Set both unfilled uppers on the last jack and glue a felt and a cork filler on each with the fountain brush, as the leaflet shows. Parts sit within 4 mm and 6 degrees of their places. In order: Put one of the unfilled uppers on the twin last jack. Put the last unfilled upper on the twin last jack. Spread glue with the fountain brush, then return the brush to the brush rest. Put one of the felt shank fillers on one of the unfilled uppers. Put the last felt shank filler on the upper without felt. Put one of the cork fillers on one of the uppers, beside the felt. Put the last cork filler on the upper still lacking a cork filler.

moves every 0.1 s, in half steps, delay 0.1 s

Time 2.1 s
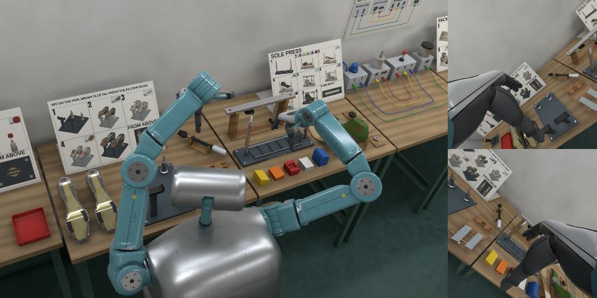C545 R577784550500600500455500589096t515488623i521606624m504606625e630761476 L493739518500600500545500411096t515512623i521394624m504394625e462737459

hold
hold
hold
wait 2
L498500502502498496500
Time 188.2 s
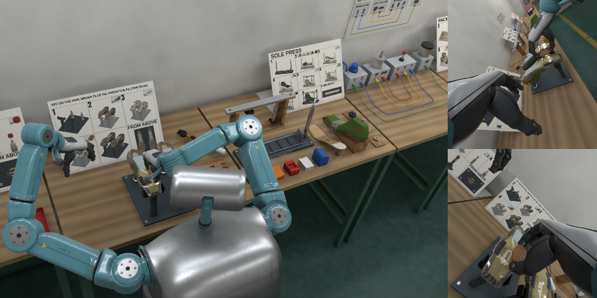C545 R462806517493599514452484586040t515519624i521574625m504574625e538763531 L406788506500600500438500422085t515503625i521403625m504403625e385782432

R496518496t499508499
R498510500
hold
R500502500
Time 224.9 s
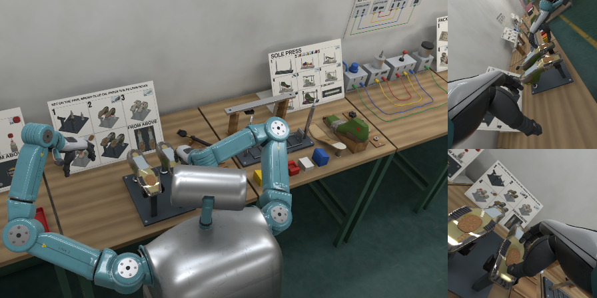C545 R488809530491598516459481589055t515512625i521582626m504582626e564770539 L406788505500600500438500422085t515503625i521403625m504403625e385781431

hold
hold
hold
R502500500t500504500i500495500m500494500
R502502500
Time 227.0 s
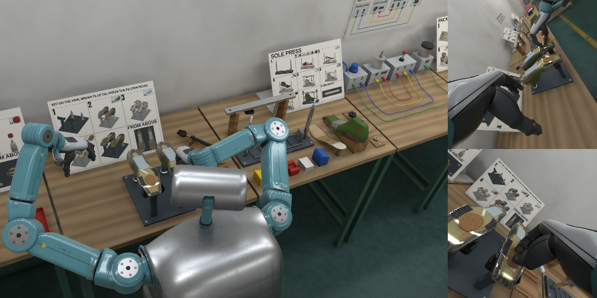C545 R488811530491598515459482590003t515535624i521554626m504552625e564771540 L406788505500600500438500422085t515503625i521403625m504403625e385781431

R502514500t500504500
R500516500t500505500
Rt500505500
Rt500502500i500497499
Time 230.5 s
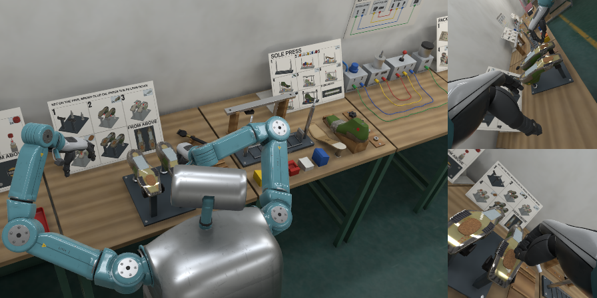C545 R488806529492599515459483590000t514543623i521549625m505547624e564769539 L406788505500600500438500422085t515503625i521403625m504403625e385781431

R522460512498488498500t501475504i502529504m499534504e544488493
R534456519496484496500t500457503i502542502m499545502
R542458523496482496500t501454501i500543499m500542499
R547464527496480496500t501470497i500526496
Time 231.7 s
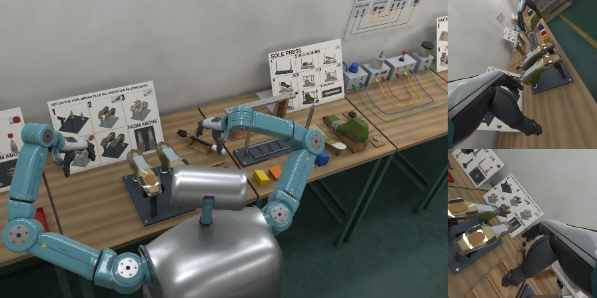C545 R511788542495600505431493572093t515493624i521601625m504601625e595774534 L406788505500600500438500422085t515503625i521403625m504403625e385781431

R502500502
hold
hold
hold
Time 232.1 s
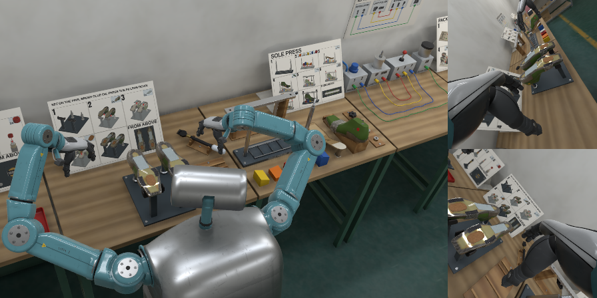C545 R511788543495600505430493571093t515493624i521601625m504601625e596775534 L406788505500600500438500422085t515503625i521403625m504403625e385781431

hold
hold
hold
hold
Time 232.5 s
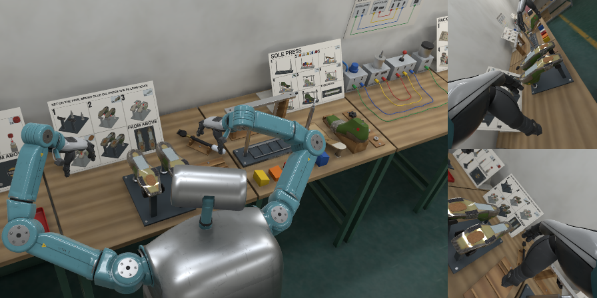C545 R511788543495600505430493571093t515493624i521601625m504601625e596775534 L406788505500600500438500422085t515503625i521403625m504403625e385781431

hold
hold
hold
hold
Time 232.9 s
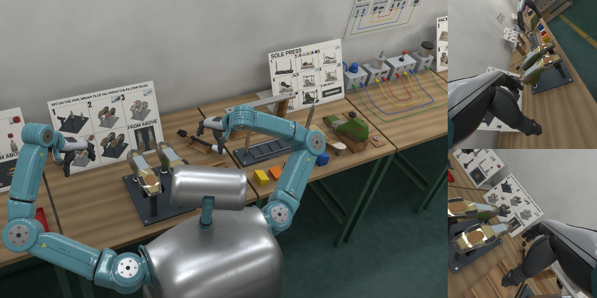C545 R511788543495600505430493571093t515493624i521601625m504601625e596775534 L406788505500600500438500422085t515503625i521403625m504403625e385781431

done
